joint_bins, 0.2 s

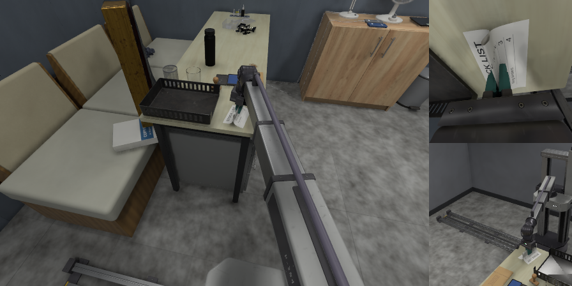R joints -16 165 206 5 -87 26, 793 232 788, 2 10 -100, -17 -98 -10, 2. Torso joints 500. Camera 32 187 1380, 66 14 -74, 21 -98 0

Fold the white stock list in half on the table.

132 125 125 155 139 122 0 128
